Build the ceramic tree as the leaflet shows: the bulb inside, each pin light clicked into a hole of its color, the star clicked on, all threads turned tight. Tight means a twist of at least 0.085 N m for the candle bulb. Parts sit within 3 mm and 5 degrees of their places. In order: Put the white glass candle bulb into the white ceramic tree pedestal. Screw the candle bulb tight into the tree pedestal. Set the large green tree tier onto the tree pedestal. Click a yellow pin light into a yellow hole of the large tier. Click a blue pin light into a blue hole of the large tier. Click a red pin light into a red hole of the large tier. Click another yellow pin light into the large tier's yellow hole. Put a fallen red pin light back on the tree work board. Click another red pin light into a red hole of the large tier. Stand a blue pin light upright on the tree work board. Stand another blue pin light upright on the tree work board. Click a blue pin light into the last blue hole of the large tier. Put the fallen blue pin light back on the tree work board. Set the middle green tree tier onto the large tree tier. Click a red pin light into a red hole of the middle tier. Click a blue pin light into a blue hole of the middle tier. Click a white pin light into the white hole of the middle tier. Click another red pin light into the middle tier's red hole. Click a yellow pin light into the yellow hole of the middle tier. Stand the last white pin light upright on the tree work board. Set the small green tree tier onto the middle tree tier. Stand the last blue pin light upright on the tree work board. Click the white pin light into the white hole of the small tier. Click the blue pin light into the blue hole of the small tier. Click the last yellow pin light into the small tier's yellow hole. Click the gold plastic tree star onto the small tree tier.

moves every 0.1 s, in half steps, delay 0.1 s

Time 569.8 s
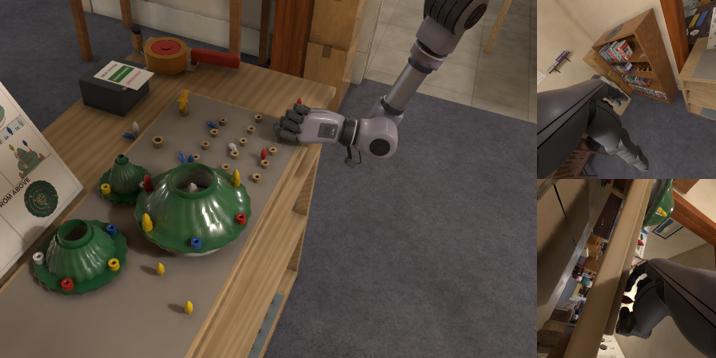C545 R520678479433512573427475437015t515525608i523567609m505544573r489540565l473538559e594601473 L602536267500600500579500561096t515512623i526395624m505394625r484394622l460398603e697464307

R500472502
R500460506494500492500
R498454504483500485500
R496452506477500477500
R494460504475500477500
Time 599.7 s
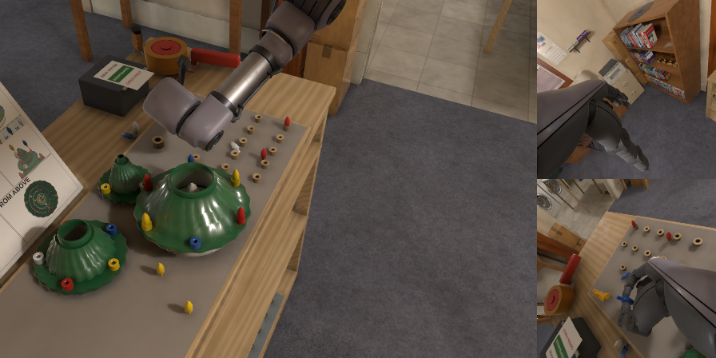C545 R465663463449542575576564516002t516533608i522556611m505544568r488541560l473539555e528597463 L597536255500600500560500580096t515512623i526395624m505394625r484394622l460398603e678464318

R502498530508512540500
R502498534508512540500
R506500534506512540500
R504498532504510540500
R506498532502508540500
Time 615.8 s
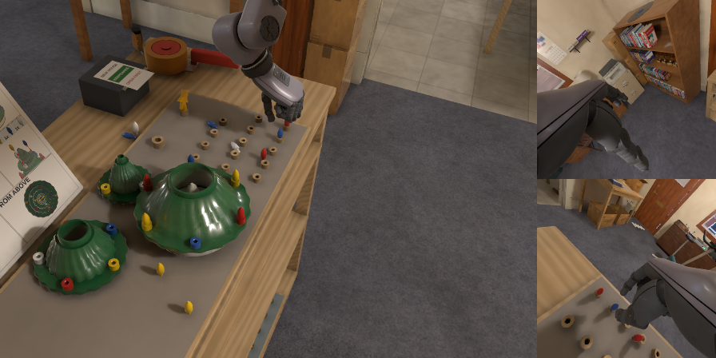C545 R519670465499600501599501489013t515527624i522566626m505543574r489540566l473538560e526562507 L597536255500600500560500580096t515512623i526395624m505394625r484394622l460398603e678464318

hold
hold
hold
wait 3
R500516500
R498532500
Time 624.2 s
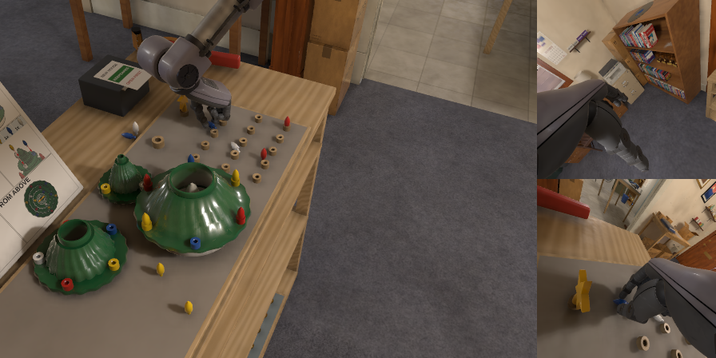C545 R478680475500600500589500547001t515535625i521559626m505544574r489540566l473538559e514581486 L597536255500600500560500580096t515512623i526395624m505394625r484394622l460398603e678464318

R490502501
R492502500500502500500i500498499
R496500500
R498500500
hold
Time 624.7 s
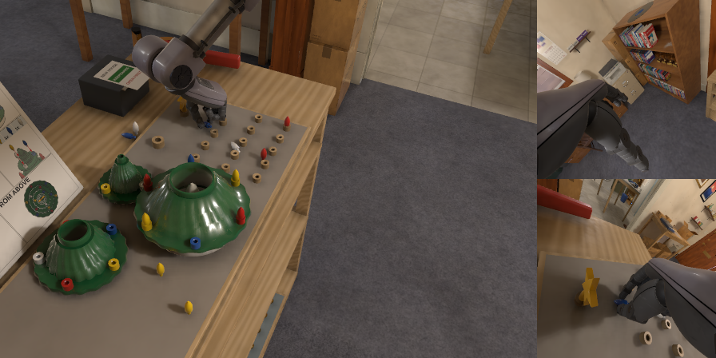C545 R477681475500600500589500546001t515535625i521558625m505544574r489540566l473538559e513581484 L597536255500600500560500580096t515512623i526395624m505394625r484394622l460398603e678464318

hold
Rt500500499i500501500
Rt500497499i500503500
Ri500503500
hold
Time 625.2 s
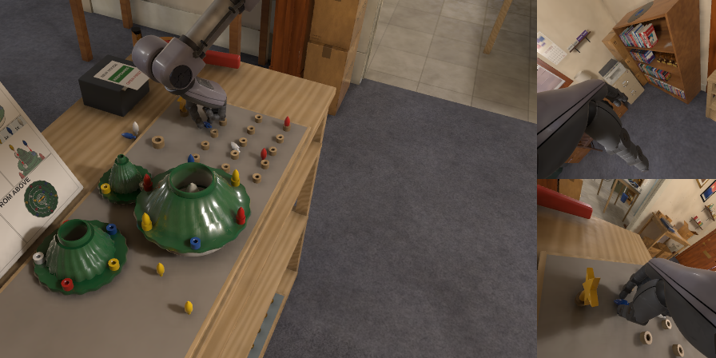C545 R476681475500600500589500546004t515533624i522560625m505544574r489540566l473538559e513582484 L597536255500600500560500580096t515512623i526395624m505394625r484394622l460398603e678464318

R500498500
R500490500
R500480500
R500472500
R502472500
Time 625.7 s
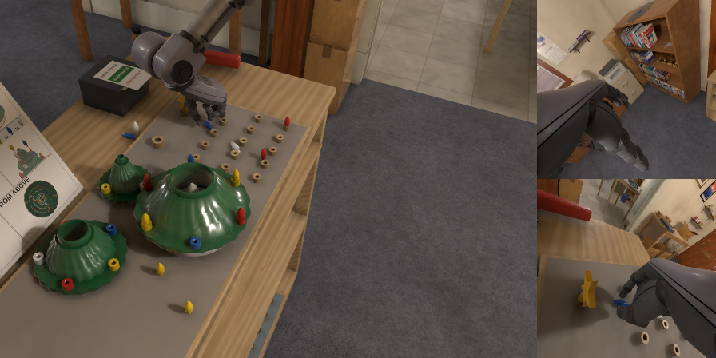C545 R477677475500600500589500546006t515532624i522561625m505544574r489540566l473538559e512578488 L597536255500600500560500580096t515512623i526395624m505394625r484394622l460398603e678464318

R500480500
hold
hold
hold
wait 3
R494482498t500499500i500502500
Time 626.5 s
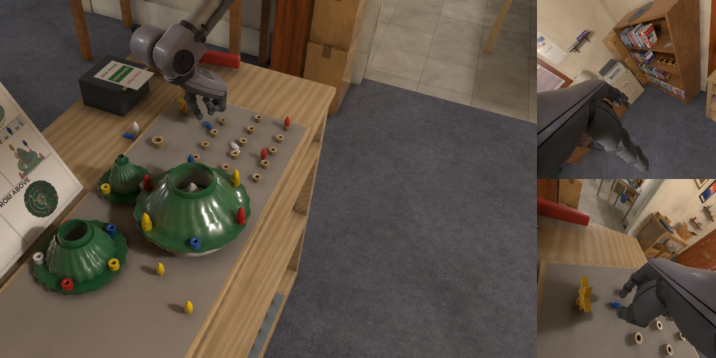C545 R477675475500600500589500546006t515532624i522561625m505544574r489540566l473538559e511576490 L597536255500600500560500580096t515512623i526395624m505394625r484394622l460398603e678464318

R488464495
R475458487
R469466478
R466474474500500500500
R471482480
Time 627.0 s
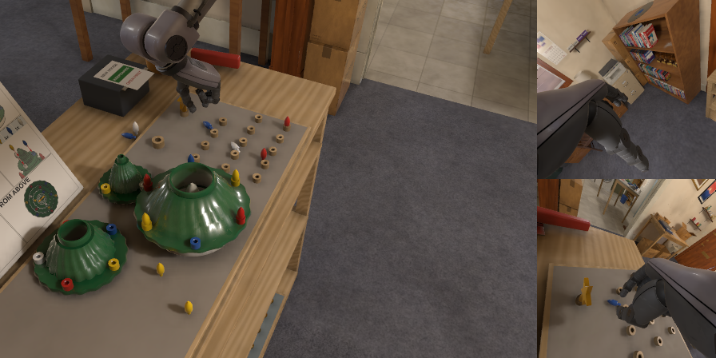C545 R472667472500600500589500546008t515531624i522563625m505544575r489540566l473538559e506571492 L597536255500600500560500580096t515512623i526395624m505394625r484394622l460398603e678464318

R483492489
hold
hold
hold
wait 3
R502486502
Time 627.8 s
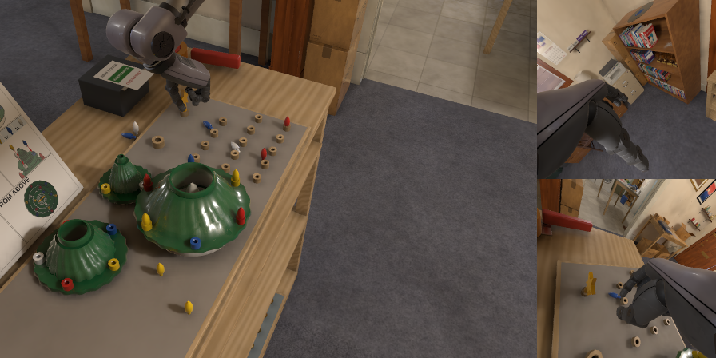C545 R468665470500600500589500546008t515531624i522563625m505544575r489540566l473538559e503571490 L597536255500600500560500580096t515512623i526395624m505394625r484394622l460398603e678464318

R500476506
R497492512
R499516514
R503520510
hold
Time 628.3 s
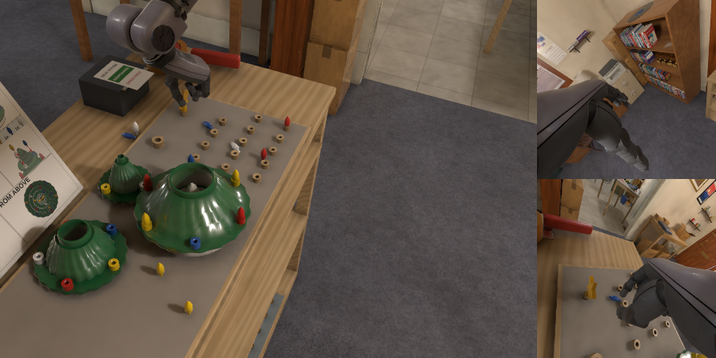C545 R468664472500600500589500546008t515531624i522563625m505544575r489540566l473538559e503569492 L597536255500600500560500580096t515512623i526395624m505394625r484394622l460398603e678464318

hold
hold
hold
B508496501
B520490502
B529485503
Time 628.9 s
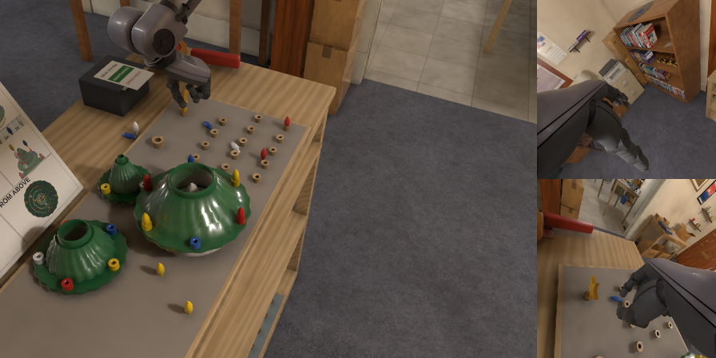C545 R468665472500600500589500546008t515531624i522563625m505544575r489540566l473538559e502569491 L596536254500600500560500580096t515512623i526395624m505394625r484394622l460398603e677464318

B528485503
B516491502
hold
hold
hold
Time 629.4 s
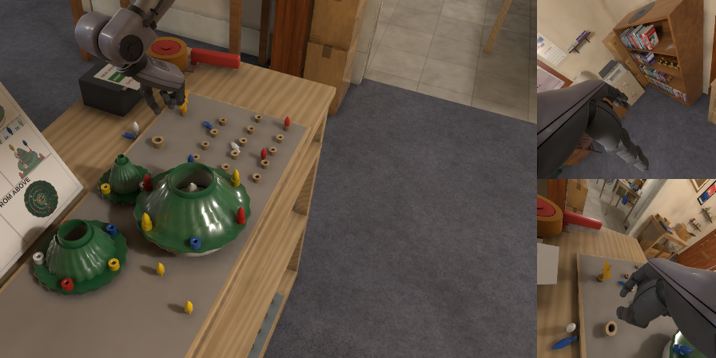C545 R457665466500600500588500547008t515531624i522563625m505544575r489540566l473538559e491569485 L587536249500600500560500580096t515512623i526395624m505394625r484394622l460398603e668464314

hold
hold
R500484498512520505500
R500470496527540511500
R500466494535550514500
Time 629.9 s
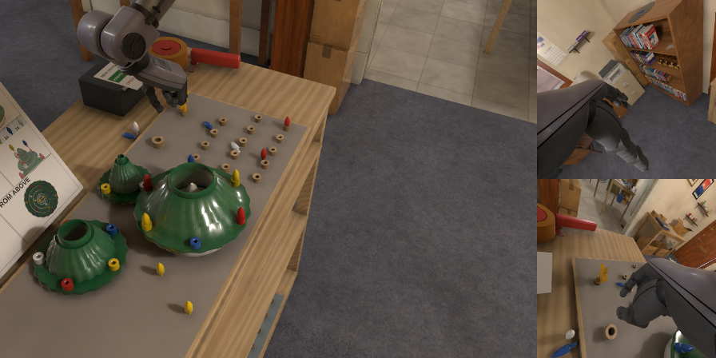C545 R457662466496600509594500534008t515531624i522563625m505544575r489540566l473538559e490567486 L587536250500600500560500580096t515512623i526395624m505394625r484394622l460398603e668464314

R502470494535554514500
R502472494535554514500
R500474496537552512500
R500474494537552512500
R500476494537552514500
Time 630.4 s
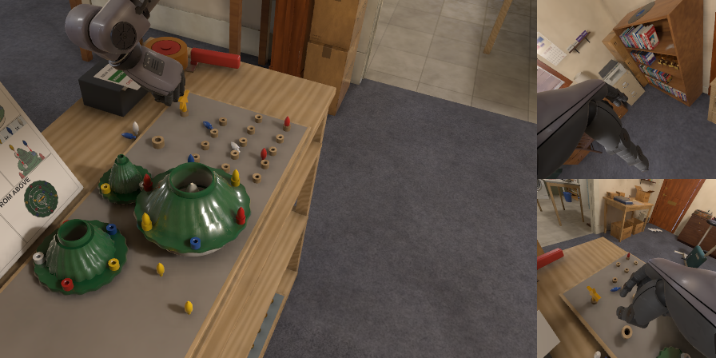C545 R457655466496592540599507493008t515531624i522563625m505544575r489540566l473538559e487566486 L587536249500600500560500580096t515512623i526395624m505394625r484394622l460398603e668464314

R498474494537552514500
R500476494537552514500
R500476496539552514500
R502476498539552512500
R502474500539552512500
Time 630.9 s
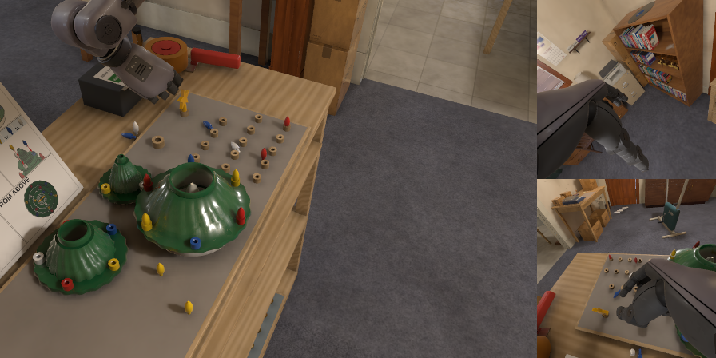C545 R457648466511573567584529455008t515531624i522563625m505544575r489540566l473538559e484565484 L587536249500600500560500580096t515512623i526395624m505394625r484394622l460398603e668464314

R502476504539550512500
R506478504539550512500
R508480506541550512500
R511482509541550512500
R515486511541550512500
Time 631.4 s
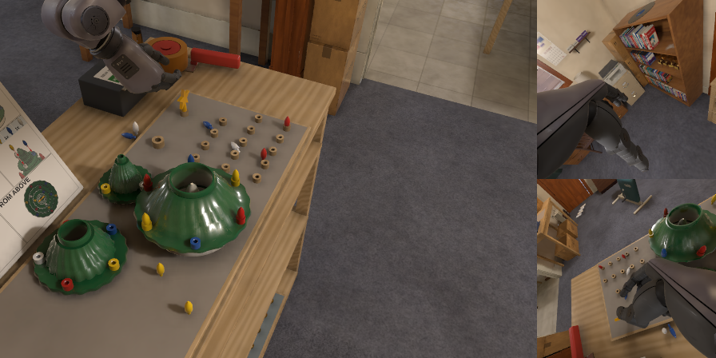C545 R460640467541547578551560438008t515531624i522563625m505544575r489540566l473538559e481561484 L587536249500600500560500580096t515512623i526395624m505394625r484394622l460398603e668464314

R517490513541550512500
R519496513541550512500
R521500515541548512500
R521504515541548512500
R521506517543550512500
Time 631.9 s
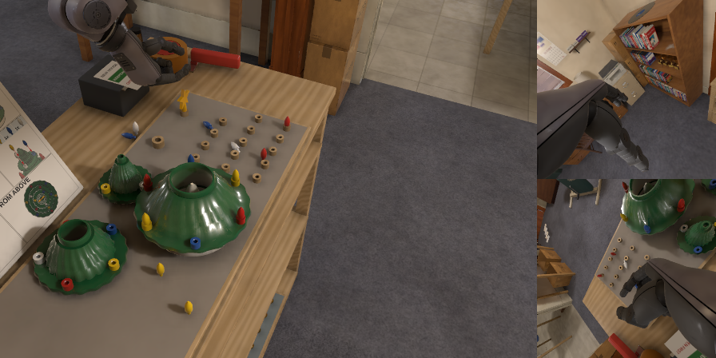C545 R466638470570526567517585450008t515531624i522563625m505544575r489540566l473538559e480557487 L587536249500600500560500580096t515512623i526395624m505394625r484394622l460398603e668464314

R521508517541546512500
R515504511526528507500
hold
hold
hold
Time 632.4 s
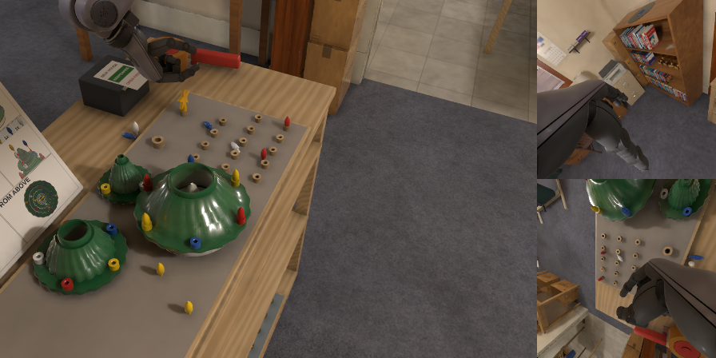C545 R470639472582517554503594465008t515531624i522563625m505544575r489540566l473538559e481555488 L587536249500600500560500580096t515512623i526395624m505394625r484394622l460398603e668464314

R508508508516520505500
R517514513535540508500
R519520519545548510500
R515522515545546510500
R513524515545546510500
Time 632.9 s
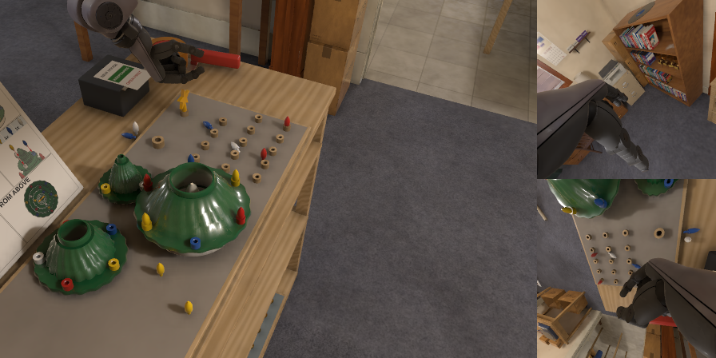C545 R473642474593512534492599489008t515531624i522563625m505544575r489540566l473538559e482556489 L587536249500600500560500580096t515512623i526395624m505394625r484394622l460398603e668464314

R509524514543546510500
R507526512545546510500
R507528510547546509500
R504528508545544510500
R502526508546544507500
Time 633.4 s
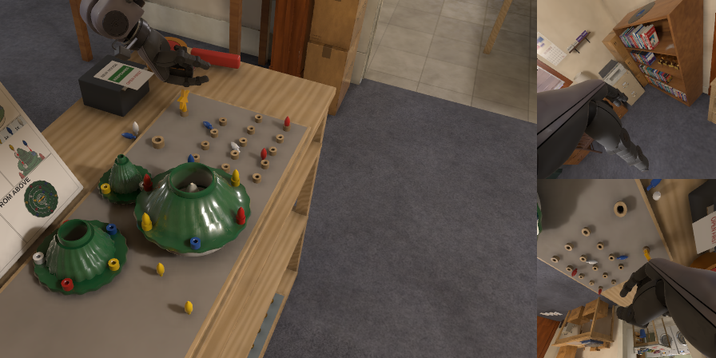C545 R476649476599513498488593534008t515531624i522563625m505544575r489540566l473538559e486560489 L587536249500600500560500580096t515512623i526395624m505394625r484394622l460398603e668464314

R500526506546546507500
R500528504546544507500
R500526506548544507500
R502526502546544507500
R502526504546544507500
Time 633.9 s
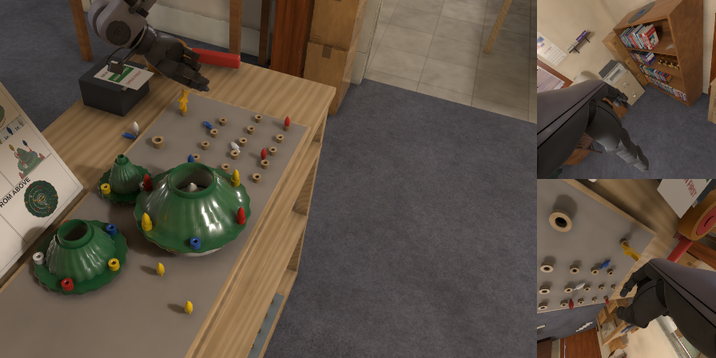C545 R475657476589529464507567574008t515531624i522563625m505544575r489540566l473538559e489566487 L587536249500600500560500580096t515512623i526395624m505394625r484394622l460398603e668464314

R504526504546542507500
R506524504548542505500
R504524502550544505500
R504526500548542505500
R504526500550542505500
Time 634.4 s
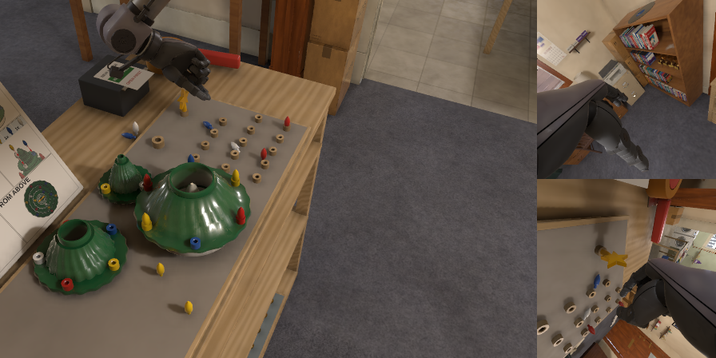C545 R476663476572550451534536587008t515531624i522563625m505544575r489540566l473538559e491569485 L587536249500600500560500580096t515512623i526395624m505394625r484394622l460398603e668464314

R504526500550542505500
R504526498550542505500
R504526498550542503500
R504526498548540503500
R504526498546538503500
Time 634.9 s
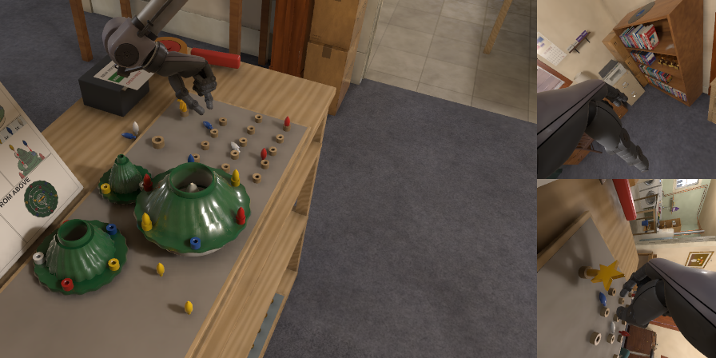C545 R476672476549576458567497574008t515531624i522563625m505544575r489540566l473538559e493576480 L587536249500600500560500580096t515512623i526395624m505394625r484394622l460398603e668464314

R504528498540532502500
R502518496524520501500
R500506498
R498500502
hold
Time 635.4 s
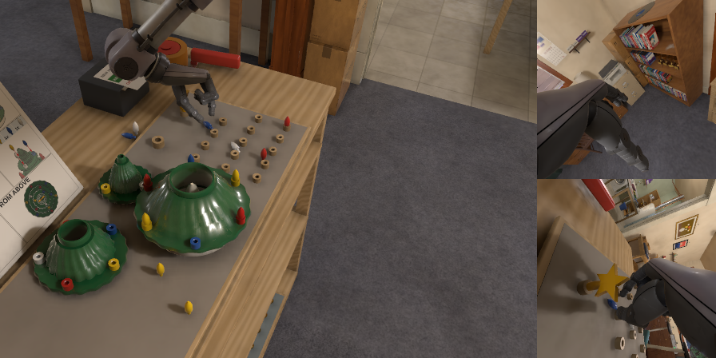C545 R476676476543584466578485561008t515531624i522563625m505544575r489540566l473538559e494580475 L587536250500600500560500580096t515512623i526395624m505394625r484394622l460398603e668464314

hold
hold
hold
hold
Rt500498500i500501500
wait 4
R502510500
R504518498
R506520494500498500500
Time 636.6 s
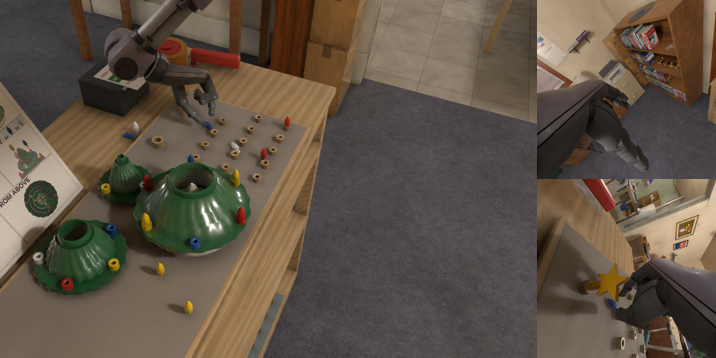C545 R476677476543584466578485561010t515529624i522564625m505544575r489540566l473538559e494582473 L587536250500600500560500580096t515512623i526395624m505394625r484394622l460398603e668464314

R504518496
R504514496
R504512496
R500508500
R500504500t501500501
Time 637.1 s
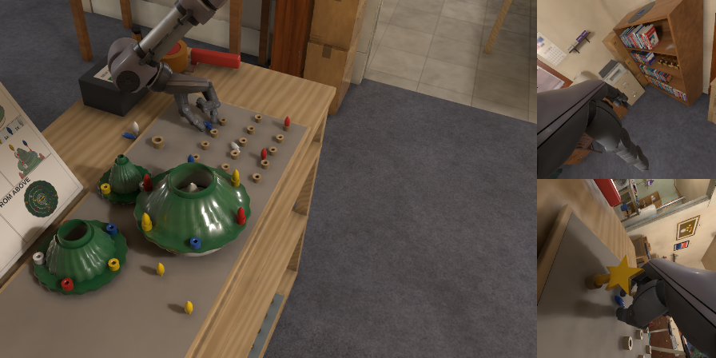C545 R477681475543584466577485562010t514529624i522564625m505544575r489540566l473538559e494584469 L587536249500600500560500580096t515512623i526395624m505394625r484394622l460398603e668464314

hold
Rt503499501
Rt503500500i500499500
Rt502504500i499496500
hold
Ri500495500
Rt502505500i499494500
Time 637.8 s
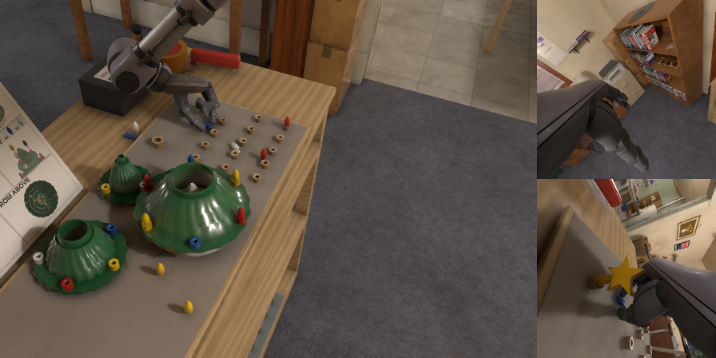C545 R477681475543584466577485562008t513530624i522563626m505544575r489540566l473538559e494584469 L587536249500600500560500580096t515512623i526395624m505394625r484394622l460398603e668464314

R502498500t502506500i499493500
R500492500i499493499
R496484502t500505500i499492499
R494476506t501504499i500494498m500500499r500500499
R492474504t501505498m500500497r500500497l500500498
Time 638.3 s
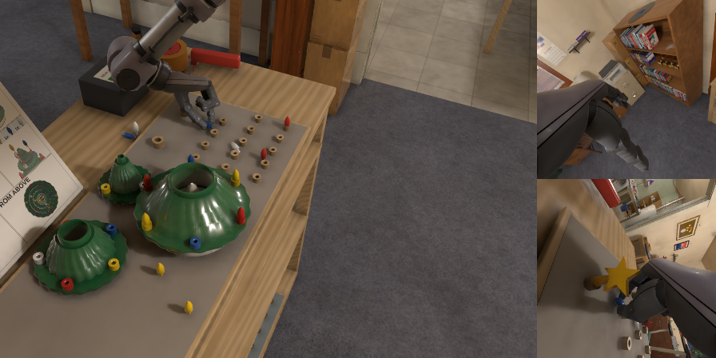C545 R477679476543584466577485562001t514534625i521557627m505544575r489540566l473538559e494582473 L587536249500600500560500580096t515512623i526395624m505394625r484394622l460398603e668464314

R494476504t502505498
R496484502m500500497r500500497l500500497
Rm500500497r500500497
hold
Rm500500498r500501498l500501499
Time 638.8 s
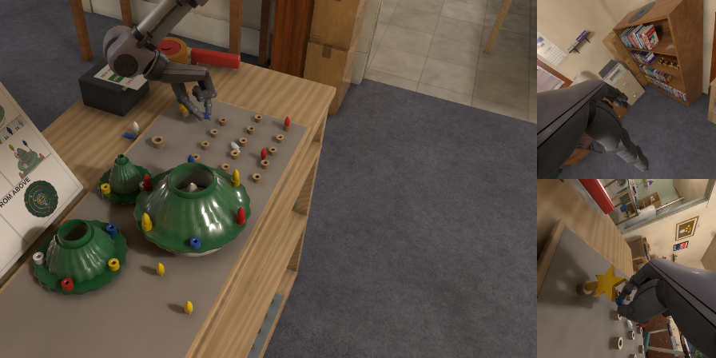C545 R476675476543584467577485562001t514535624i521557626m505544570r489540562l473538556e493579477 L587536249500600500560500580096t515512623i526395624m505394625r484394622l460398603e668464314

R500498500498498500500
R500486502482490499500
R498474504466478496500
R496466504454468495500
R496468500448464495500
